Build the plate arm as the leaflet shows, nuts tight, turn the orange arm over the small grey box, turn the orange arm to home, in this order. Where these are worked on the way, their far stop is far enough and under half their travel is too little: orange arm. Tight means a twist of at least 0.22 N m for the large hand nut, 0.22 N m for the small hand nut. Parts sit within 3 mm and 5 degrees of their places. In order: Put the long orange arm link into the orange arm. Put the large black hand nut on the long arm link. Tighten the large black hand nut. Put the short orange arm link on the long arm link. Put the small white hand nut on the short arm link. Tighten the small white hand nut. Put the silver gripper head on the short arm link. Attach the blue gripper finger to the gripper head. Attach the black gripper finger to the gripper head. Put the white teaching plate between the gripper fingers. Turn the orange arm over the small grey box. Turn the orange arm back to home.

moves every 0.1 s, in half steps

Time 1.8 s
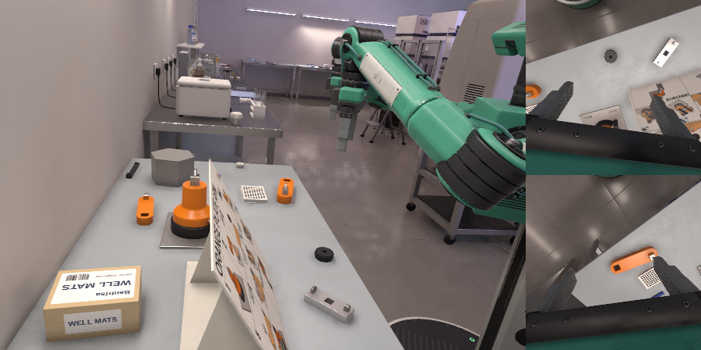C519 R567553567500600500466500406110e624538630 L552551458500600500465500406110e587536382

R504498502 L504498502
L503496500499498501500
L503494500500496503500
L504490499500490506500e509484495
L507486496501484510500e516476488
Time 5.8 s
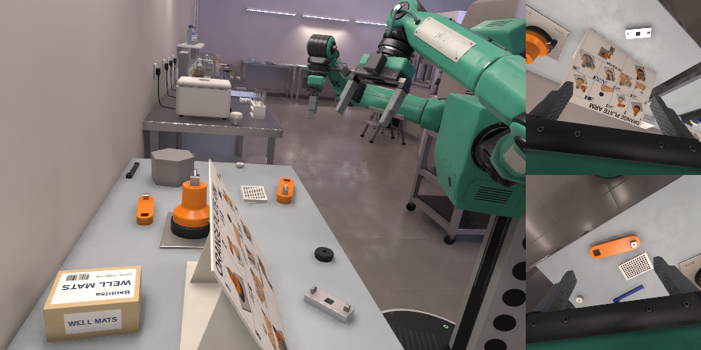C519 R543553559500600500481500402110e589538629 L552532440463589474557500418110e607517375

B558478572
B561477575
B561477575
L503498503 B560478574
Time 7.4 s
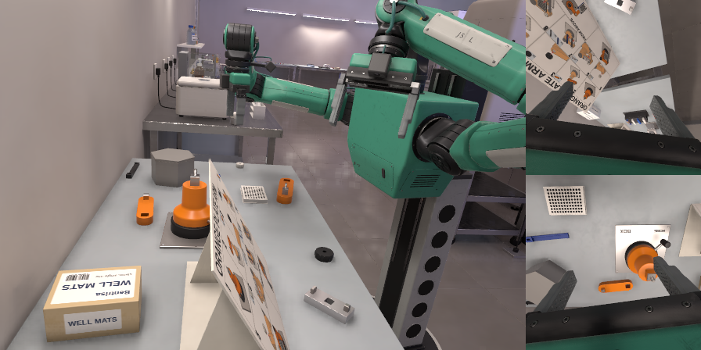C519 R484553512500600500529500404110e492538595 L548532410479589460589500454110e626517378

R503490503e499494499 L503490503e497492500
R504476504e499480499 L504476504e497478500
R503460503e500462500 L504460504e497462500
R501448504e500452497 L501448504e496452501
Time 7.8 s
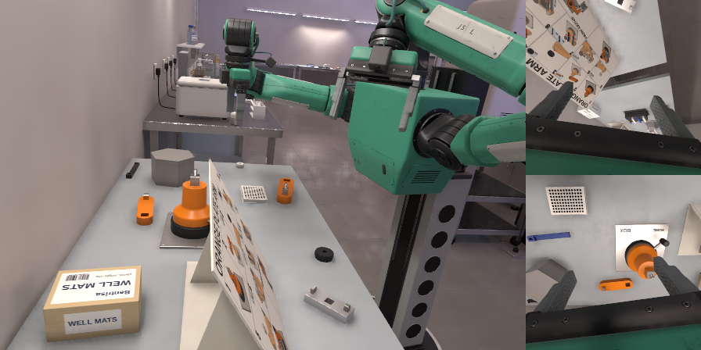C519 R485549512500600500529500404110e492534595 L548528410479589460589500454110e626513378

R501440501e502448496 L500440503e496448501
R501446501e500452494 L501444501e496452501
R501452501e500456497 L503450503e497456500
R501456504e500460500 L503456503e497458500
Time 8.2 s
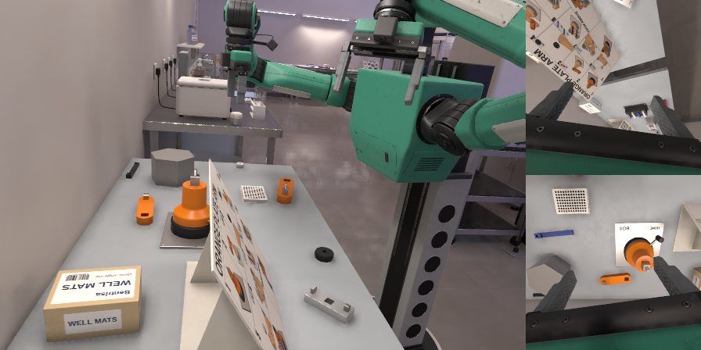C519 R484538512500600500529500404110e492523595 L548516410479589460589500454110e625503378

R501464504e500464500 L501464504e499460499
R501480504e499476501 L501478504e499472499
hold
hold
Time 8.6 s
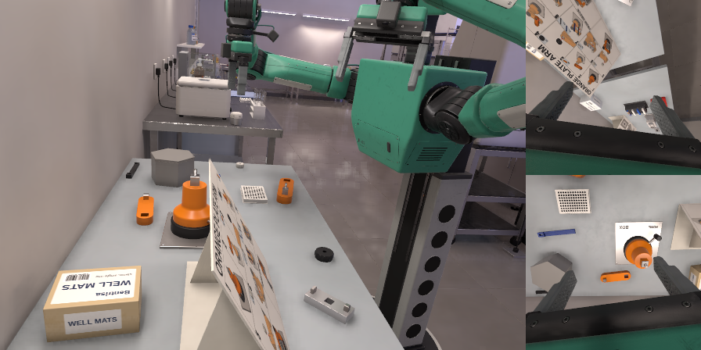C519 R484533512500600500529500404110e492518596 L548512410479589459589500454110e626497378

R501498501
hold
hold
R503492503 L503492503
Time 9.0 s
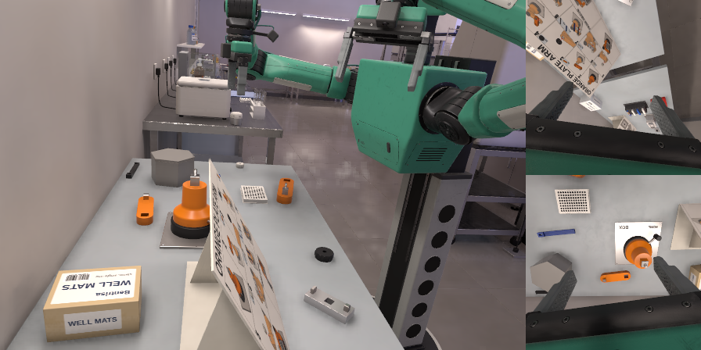C519 R484533512500600500529500404110e492518595 L548512410479589460589500454110e626497378

R503482503e499484499 L503482503e497482500
R503466503e499468499 L501466504e497466500
R501452504e499456499 L501452504e497454500
R501444504e500452497 L503444503e496452501
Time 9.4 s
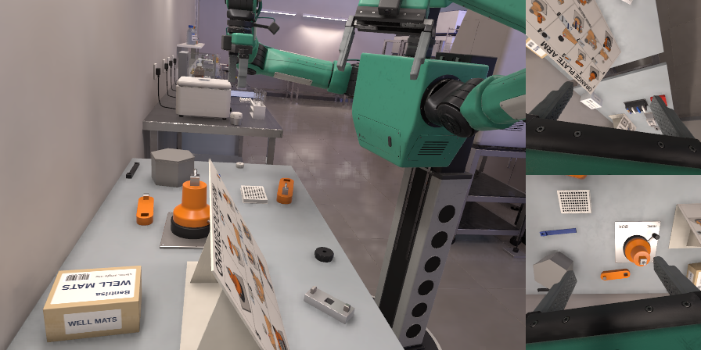C519 R484527512500600500529500404110e492512595 L547506410479589460589500454110e626491378

R503444503e500450497 L503444503e496450501
R503450503e500454497 L501448504e496452501
R501456501e500458497 L501454504e496456501
R500458503e500460497 L500456503e497458500
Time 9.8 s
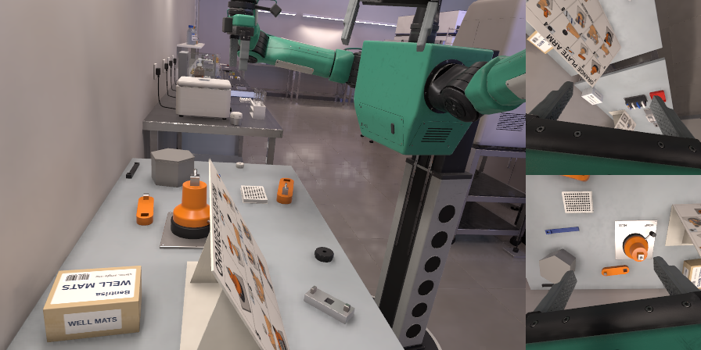C519 R484517512500600500529500404110e492502595 L548495410479589460589500454110e625481378

R501456504e500460497 L501456501e497458500
R501456504e499460499 L503456503e497458500
R503456503e499460499 L504458504e497458500
R503458503e499460499 L501458504e497456500
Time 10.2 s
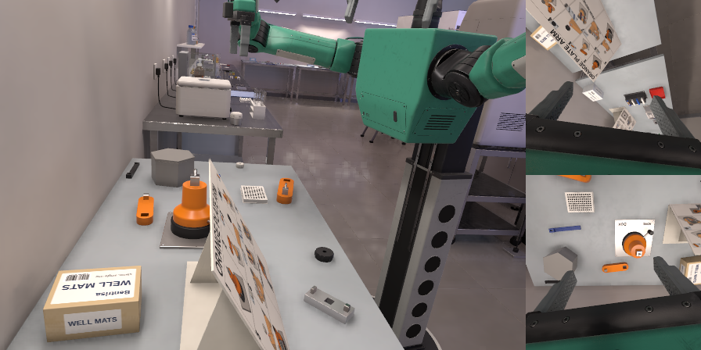C519 R484508512500600500529500404110e492493595 L548486410479589460589500454110e625473378

R503466503e499464501 L501464504e499460499
R501480504 L501478504
L503492503
hold
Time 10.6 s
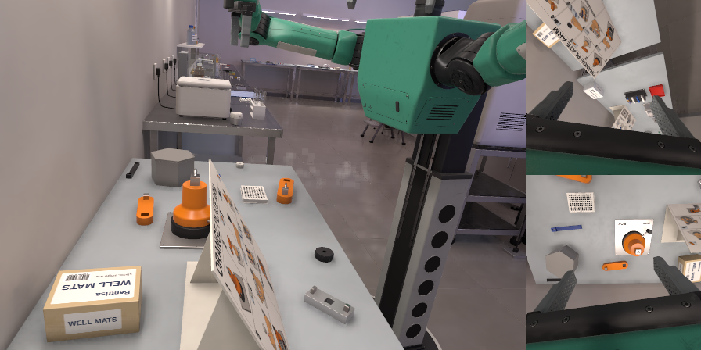C519 R484503512500600500529500404110e492488596 L548482410479589459589500454110e626468378

hold
hold
hold
R507504507500498500500e501496507 L496502507501498499500e494488503
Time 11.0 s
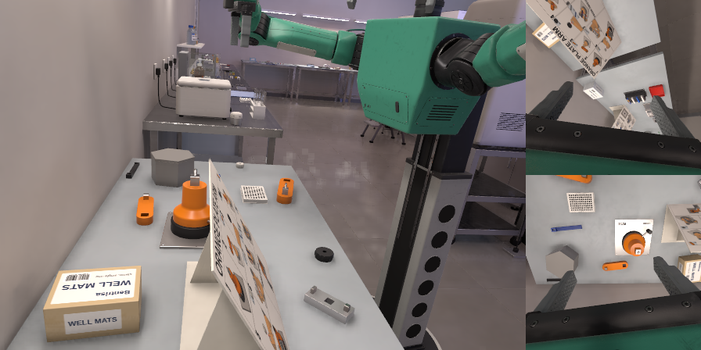C519 R485503512500600500529500404110e492488595 L548482410479589460589500454110e626468378

R509514513500494500497e501494518 L487508509502496496494
R516532526500486500500e504490540 L473518512504492493500e477466510
R521548538500480500497e506486557 L458530514506488492495e468454519
R527560546500476500500e510478570 L446536518506486489500e455444528
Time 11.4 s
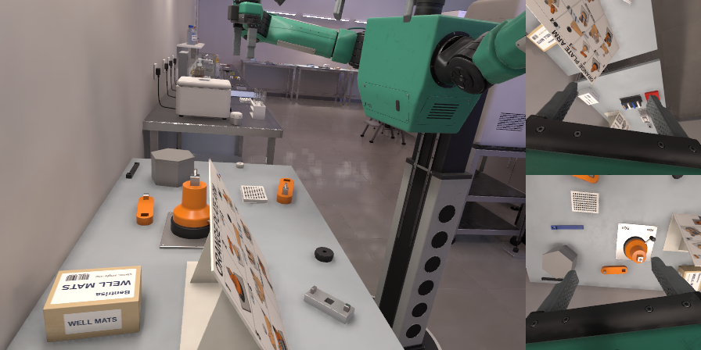C519 R488511517500600501539501408104e493486603 L540487412487591462592496460099e622461380

R532566549499474499497e514478571 L438542522509484486494e438450530
R534572551499474499500 L436544522509482486500
R535572549500472500497e508528555 L437544518509482486495
R534574548500472500500 L437546518509482486500
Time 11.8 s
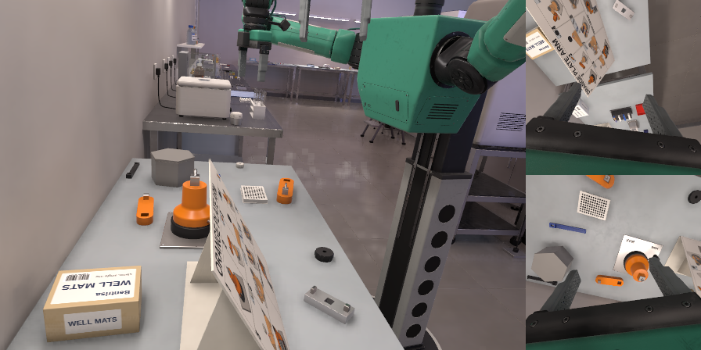C519 R495527527500600500557501418098e495486617 L527497416502594467595488472088e608453386

R534572548500472500497 L437544520509482486494
R536574551500472500500 L438544522509482486500
R536574554500472500497 L438542522510484488495
R536574554500472500500 L438542522512484486500e417508537
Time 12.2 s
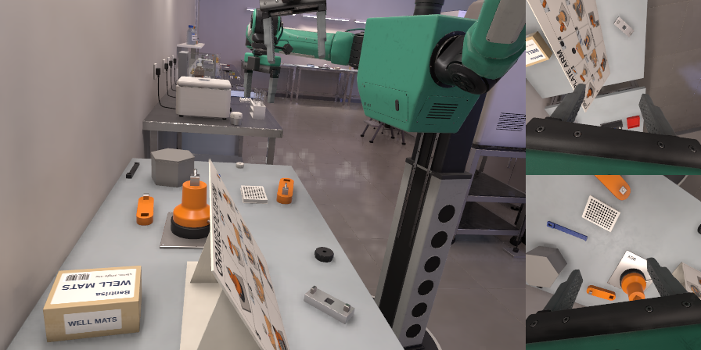C519 R502543537499600500572501431092e498495628 L513506420516596475596480483077e590453391

R536572551499472499497e521536552 L438542519510482485494
R535574549500472500500 L438542519509482486500
R532576549500472500496 L438542519508482488494
R534576551500472500500 L438544519509482486500
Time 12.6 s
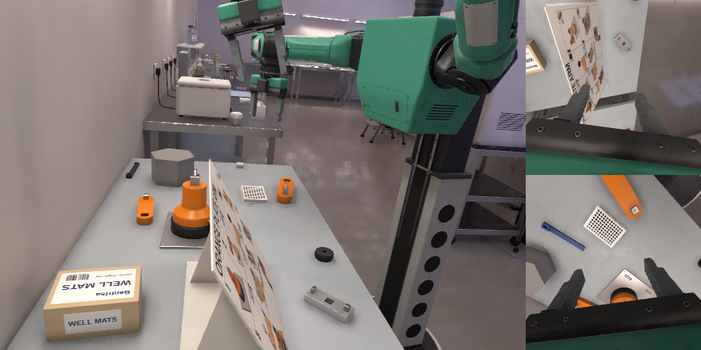C519 R508559548500600500585500447085e503503639 L500516424529594484595470494065e574457400

R535574552500474500497 L438544522509482486495
R535572552500474500500 L438544522509484486500
R534570548500472500500 L438542522509484486494
R534572545500472500500e528522536 L440542520510482488500e420550564
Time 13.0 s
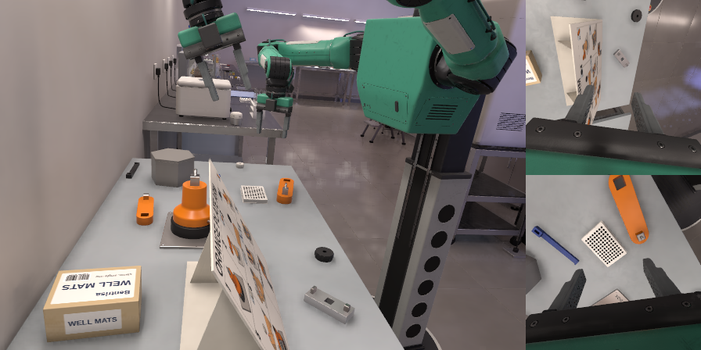C519 R515575558500600500594500465082e510510649 L486525428541591496591459504054e557466410

R534572542500476500497 L441544519510482488495
R538572541500480500500 L447554516508484488500
R544574541500484500500 L456564514506488489495
R548572540500486500500 L473572509503492494500
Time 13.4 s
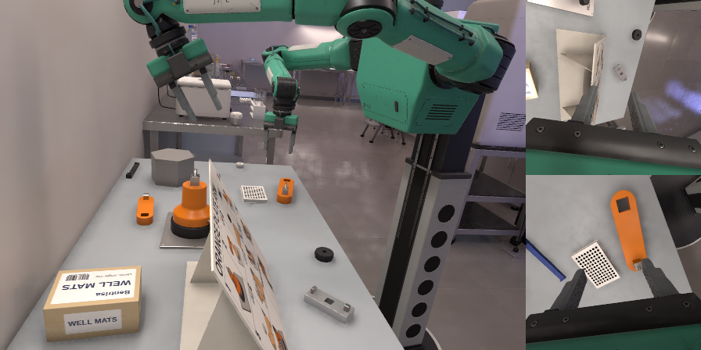C519 R523591567500600500598500479079e517515657 L475537432549587506586451511044e543479423

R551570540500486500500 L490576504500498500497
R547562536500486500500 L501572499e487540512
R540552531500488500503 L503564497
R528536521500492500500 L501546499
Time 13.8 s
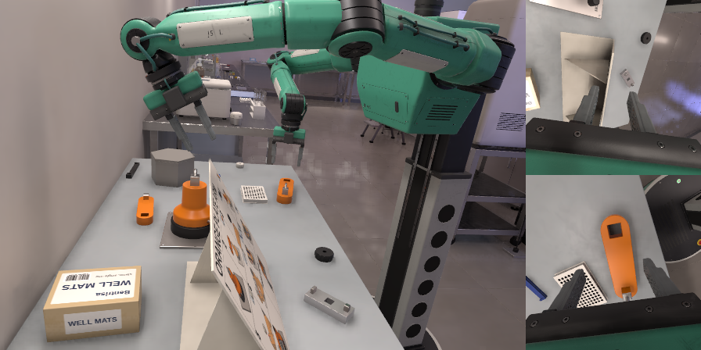C519 R532603574500600499599500488082e523520662 L474552432549587506586451511041e540487426

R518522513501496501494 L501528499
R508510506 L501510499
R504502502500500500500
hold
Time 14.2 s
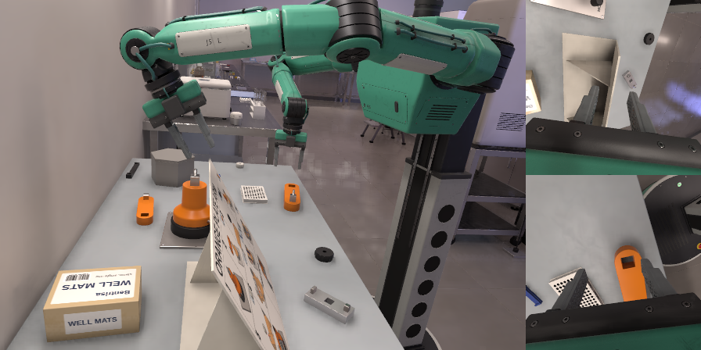C519 R533605575500600500599500489076e524522663 L473554432549587505587451511041e539490426

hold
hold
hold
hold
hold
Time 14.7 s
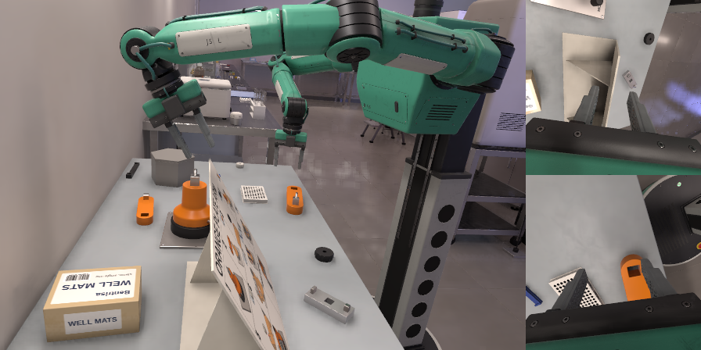C519 R533605575500600500599500489076e524522663 L473554432549587505587451511041e539490426

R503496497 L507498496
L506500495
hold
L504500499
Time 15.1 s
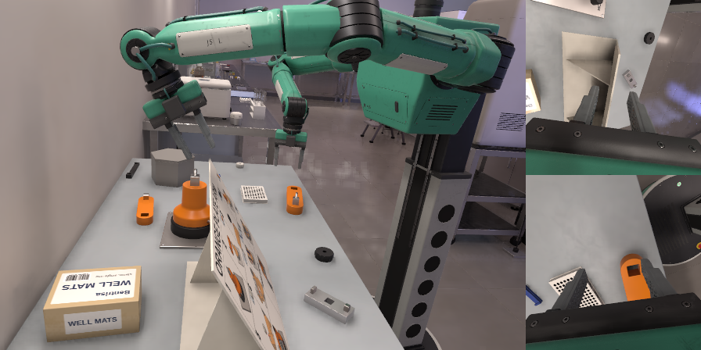C519 R533605575500600500599500489076e524522663 L474555431549587506587451511041e539490426

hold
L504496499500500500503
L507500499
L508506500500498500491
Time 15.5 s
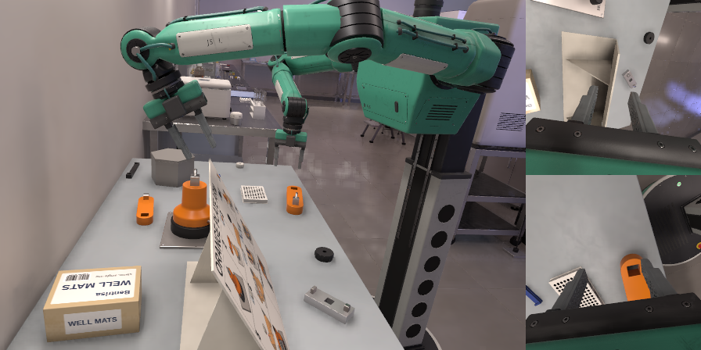C519 R533605575500600500599500489076e524522663 L474555431549587505586451511044e540490426

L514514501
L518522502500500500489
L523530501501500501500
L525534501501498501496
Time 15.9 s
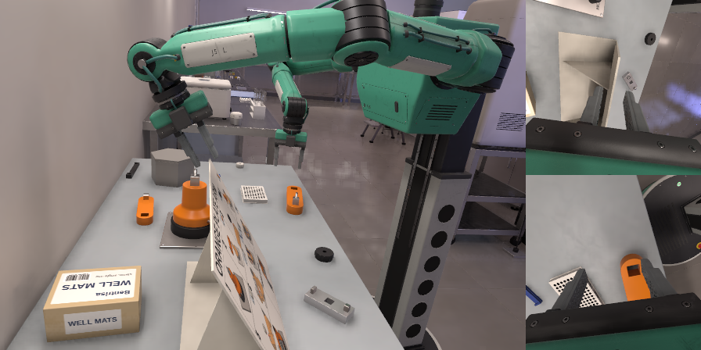C519 R533605575500600500599500489076e524522663 L477560431548587506587451512026e541491422

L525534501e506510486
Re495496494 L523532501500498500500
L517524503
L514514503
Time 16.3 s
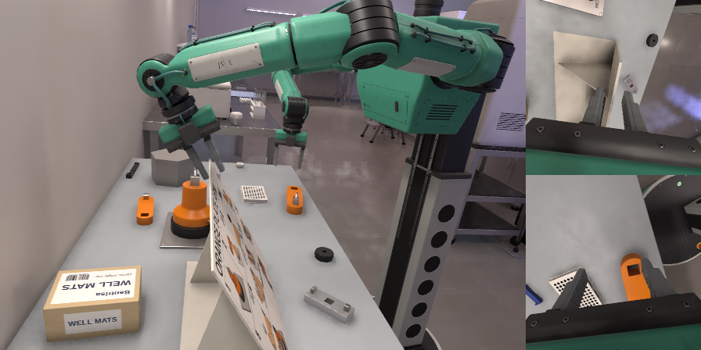C519 R533605575500600500599500489076e524521663 L481567432548587507586451513026e544491418

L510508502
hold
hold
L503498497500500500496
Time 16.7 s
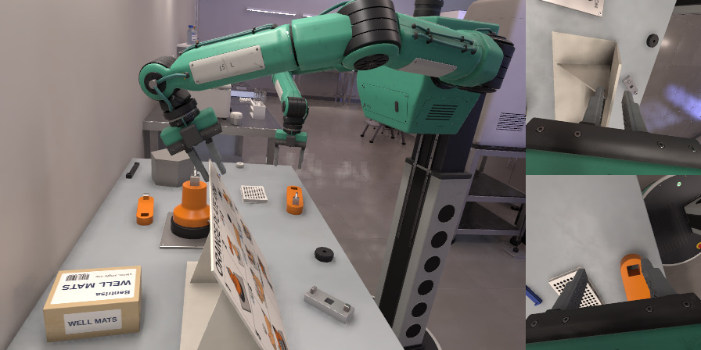C519 R533605575500600500599500489076e524521663 L481567432548587507586451513024e544492418

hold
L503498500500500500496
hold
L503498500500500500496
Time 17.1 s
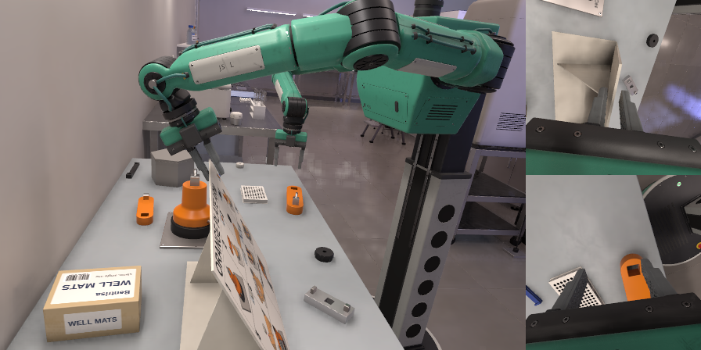C519 R533605575500600500599500489076e524521663 L481567432548587507586451513014e544492418

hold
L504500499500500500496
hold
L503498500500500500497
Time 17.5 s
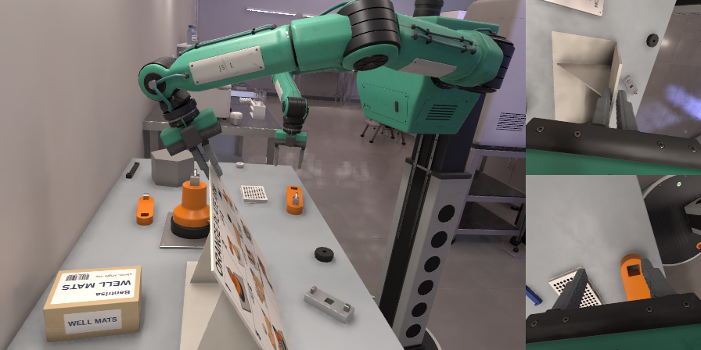C519 R533605575500600500599500489076e524521663 L481567432549587507586451513003e544492418

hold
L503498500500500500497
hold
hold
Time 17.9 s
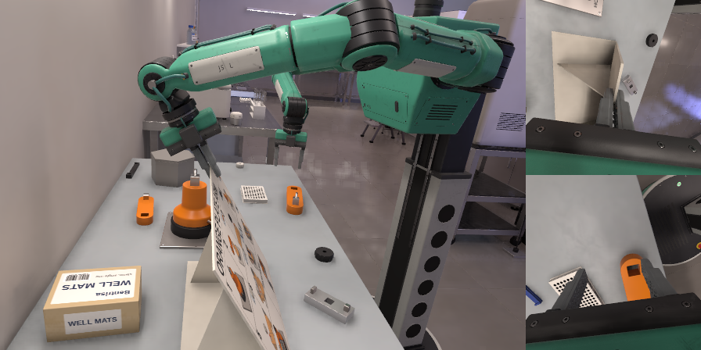C519 R533605575500600500599500489076e524521663 L481567432549587507586450512003e544492418

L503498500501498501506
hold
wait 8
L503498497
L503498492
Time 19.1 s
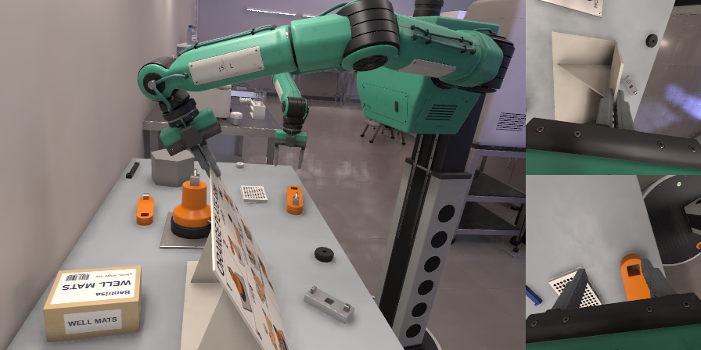C519 R533605575500600500599500489076e524521663 L481567432549587507586451512003e544492418

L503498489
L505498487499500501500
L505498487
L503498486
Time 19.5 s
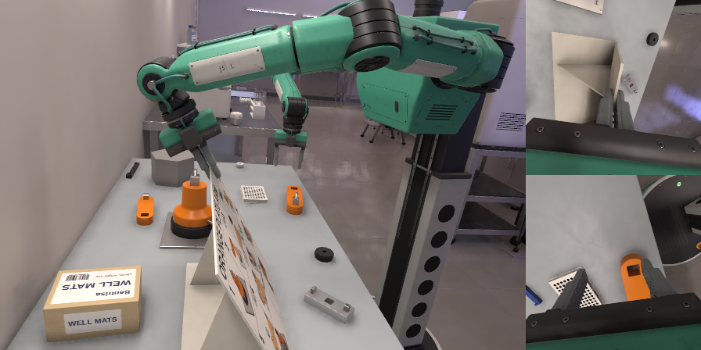C519 R533605575500600500599500489076e524521663 L482567430549587508586451513003e544492417

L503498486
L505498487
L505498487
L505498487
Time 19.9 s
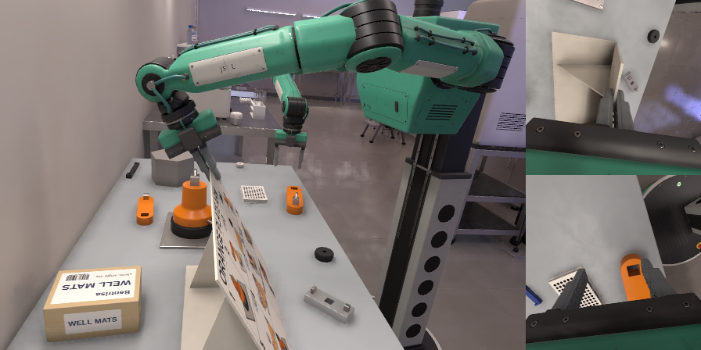C519 R533605575500600500599500489076e524521663 L482567427549587508586451513003e545493416

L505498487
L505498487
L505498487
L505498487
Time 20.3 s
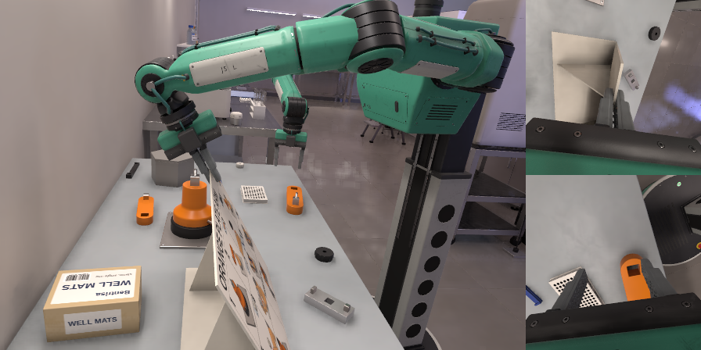C519 R533605575500600500599500489076e524521663 L482567425549587507586451513003e545493415

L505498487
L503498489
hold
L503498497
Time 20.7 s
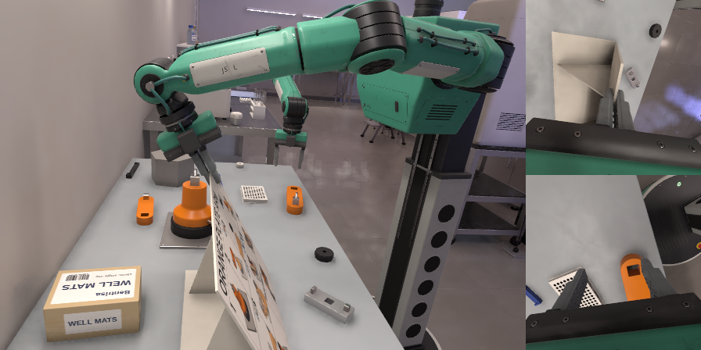C519 R533605575500600500599500489076e524521663 L482567423549587507586451513003e546493415

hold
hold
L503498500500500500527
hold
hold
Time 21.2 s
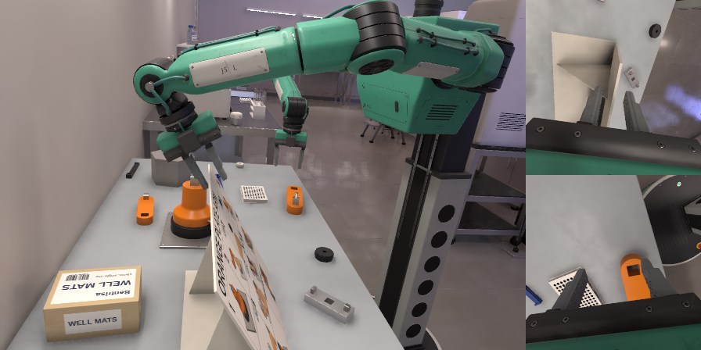C519 R533605575500600500599500489076e524521663 L482567423549587508586451513030e546493415

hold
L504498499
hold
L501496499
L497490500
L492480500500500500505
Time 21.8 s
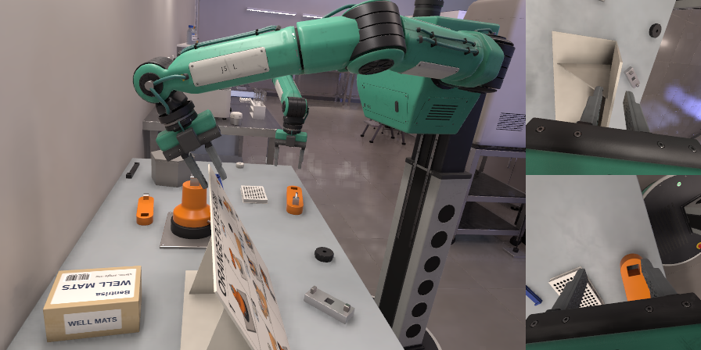C519 R533605575500600500599500489076e524521663 L482567422549587507586451513030e545493415

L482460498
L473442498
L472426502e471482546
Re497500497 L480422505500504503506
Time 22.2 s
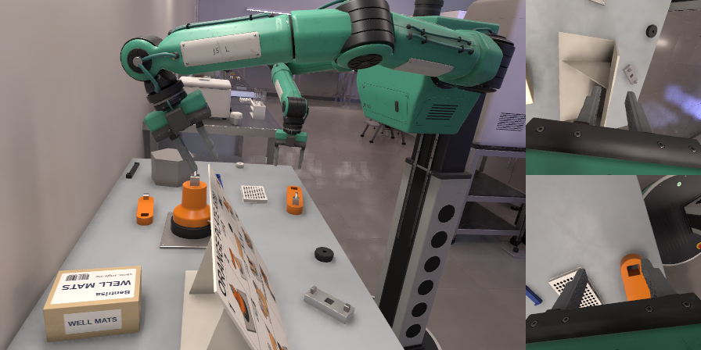C519 R533605575500600500599500489076e524520663 L476556422549587508586451513035e542491421

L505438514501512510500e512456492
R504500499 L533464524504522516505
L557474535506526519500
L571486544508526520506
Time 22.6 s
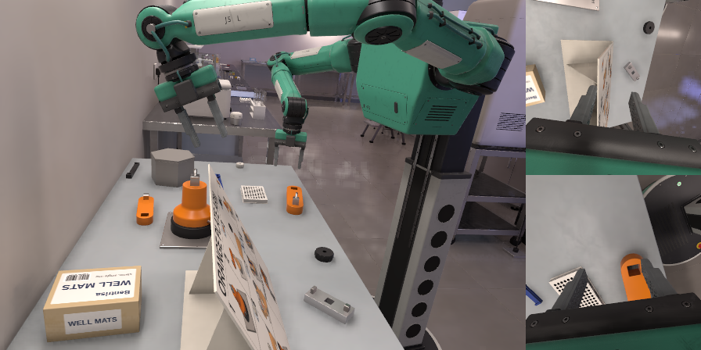C519 R533605575500600499599500489076e524521663 L481547427541591503591459500046e550480413

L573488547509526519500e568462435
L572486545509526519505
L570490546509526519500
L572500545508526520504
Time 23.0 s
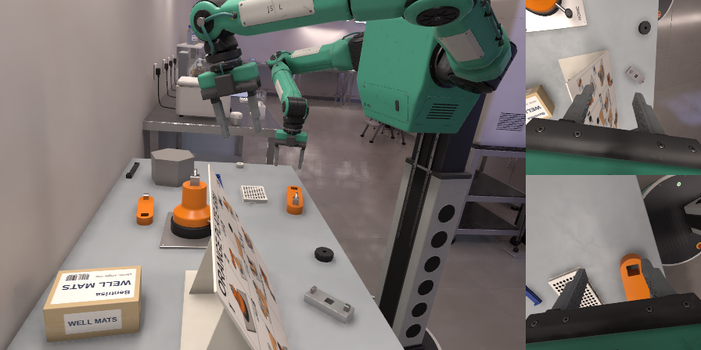C519 R533605575500600500599500489076e524521662 L495544437528596502594473480057e564473400

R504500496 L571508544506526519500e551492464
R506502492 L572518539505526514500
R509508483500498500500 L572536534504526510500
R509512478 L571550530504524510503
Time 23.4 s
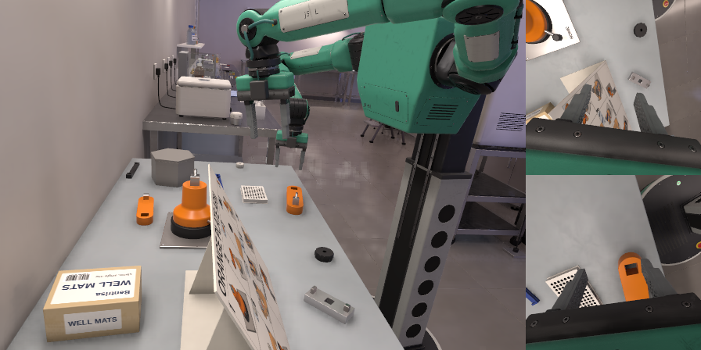C519 R534606573500600499599500489076e522522661 L510548445517598501591484462061e574472392

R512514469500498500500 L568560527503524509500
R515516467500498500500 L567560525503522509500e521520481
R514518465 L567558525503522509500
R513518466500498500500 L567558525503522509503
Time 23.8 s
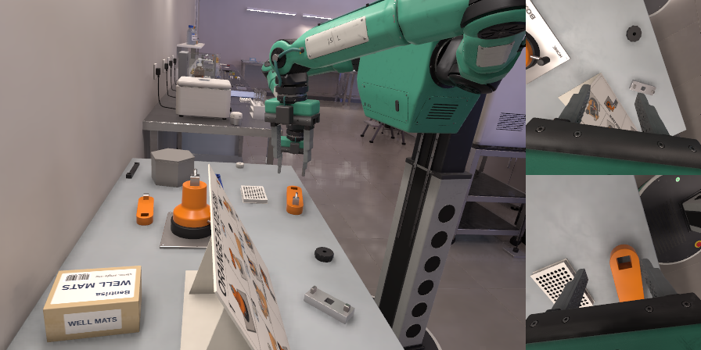C519 R536610567500600500600500491076e517527653 L523561450511599500584491447064e580477387

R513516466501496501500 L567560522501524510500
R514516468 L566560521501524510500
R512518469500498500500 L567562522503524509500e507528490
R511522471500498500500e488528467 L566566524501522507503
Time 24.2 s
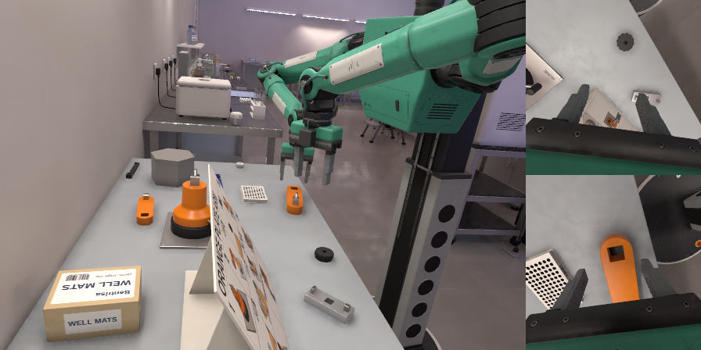C519 R538614560500600500600500493076e514533645 L537574455504600500574497433067e583483384

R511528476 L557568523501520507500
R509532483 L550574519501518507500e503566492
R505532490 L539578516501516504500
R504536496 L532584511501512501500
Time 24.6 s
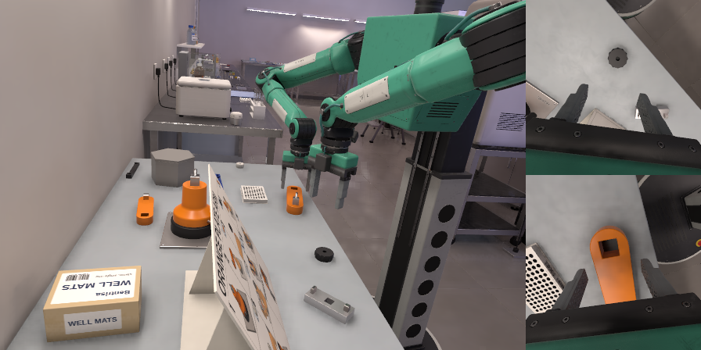C519 R540620556500600501600500493076e513538639 L547590459500600500565500424070e583494383

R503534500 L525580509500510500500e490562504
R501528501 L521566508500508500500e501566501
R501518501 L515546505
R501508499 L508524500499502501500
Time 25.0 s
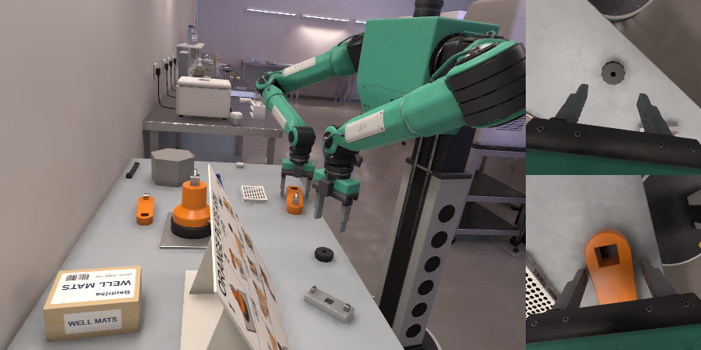C519 R540626556500600500600500493076e514541639 L551604460500600500560500420070e582506383

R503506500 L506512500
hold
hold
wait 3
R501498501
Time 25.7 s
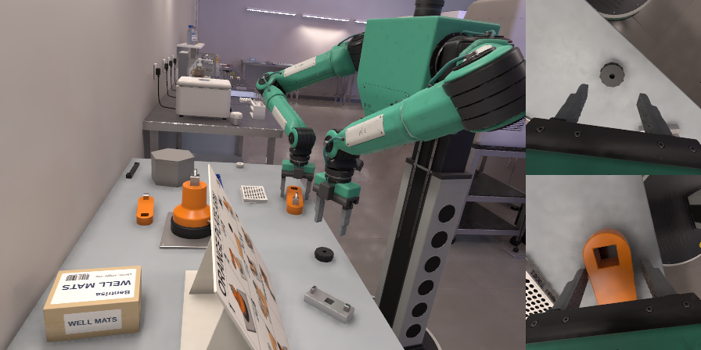C519 R540627555500600500600500493076e514542639 L552606460499600500560500420070e582507384

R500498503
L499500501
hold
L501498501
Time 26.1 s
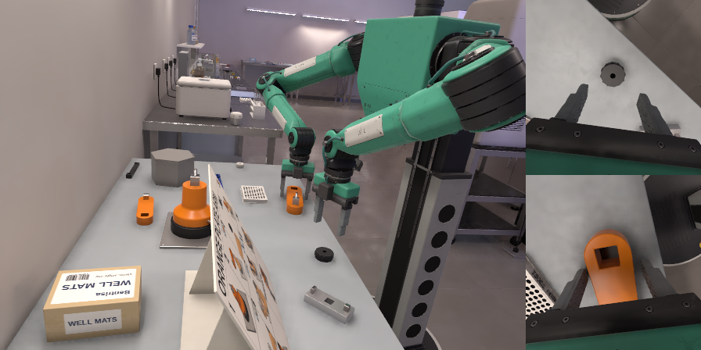C519 R540627556500600500600500493076e514542639 L551606460499600500560500420070e582507384

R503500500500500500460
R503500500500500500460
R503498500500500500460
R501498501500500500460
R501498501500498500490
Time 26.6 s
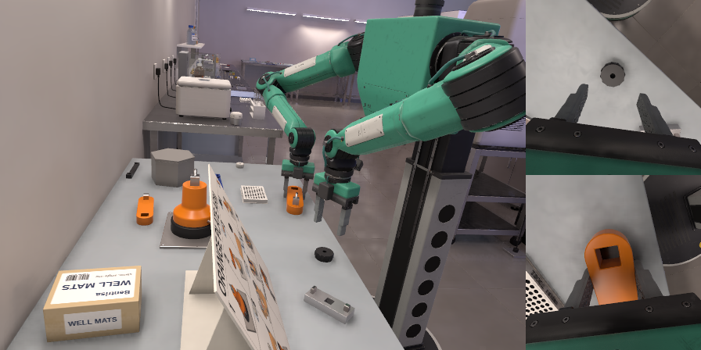C519 R540627556500600500600500493054e514542639 L551606460499600500560500420070e582507384

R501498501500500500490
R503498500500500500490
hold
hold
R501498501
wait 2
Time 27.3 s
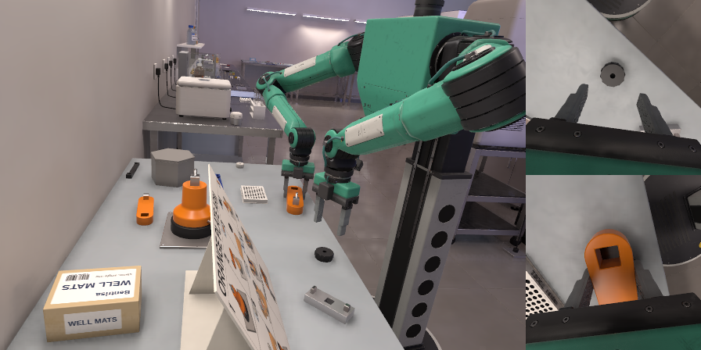C519 R540627556500600500600500494054e514542639 L551606460499600500560500420070e582507384

R501490501 L501502501
R503480500 L501504501
R501460499 L503508500
R499444499497498500500 L504514502
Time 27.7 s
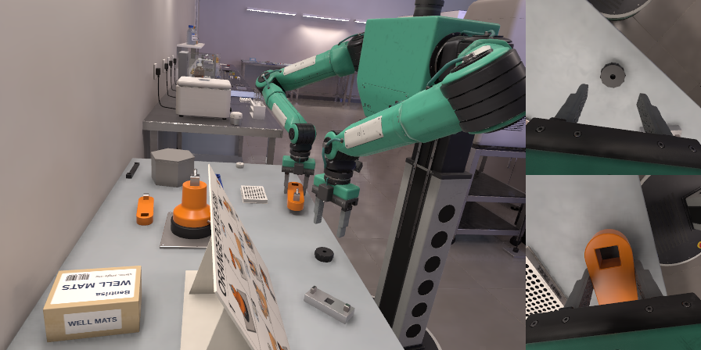C519 R540622556500600501600500494054e513540639 L552607460500600500560500420070e581508384

R496428493 L504520502500502500500
R489424485 L504524502501502499503
R478432471500496500500 L501522501
R465442456 L501522501501500501496
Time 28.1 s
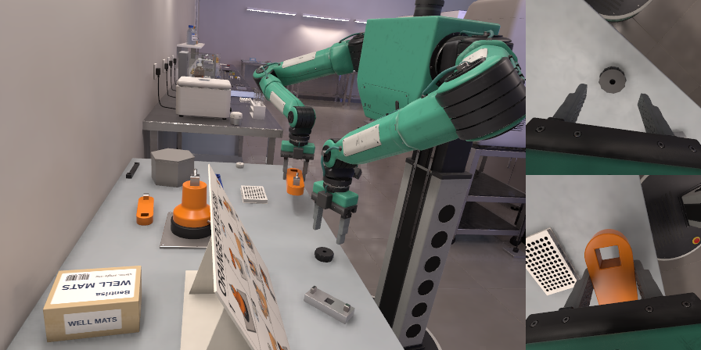C519 R536608552500600501600500497054e509533638 L552612460500600500559500419073e581511385

R455452449500496500500 L501522501
R450460446497496500500 L501524501500502500500
R451464444497494500500 L503524503
R451466444 L503522503
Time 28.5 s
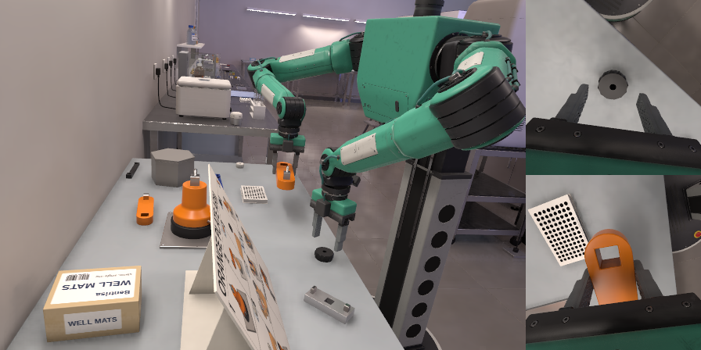C519 R526600540501600500600499500054e503529630 L552618460500600500558500419069e580514386

R451466444499496501500 L501522501
R451464444499496501500 L503524500
R452462446499496501500 L503524500500500500503
R452462446499496501500 L503524500500500500497
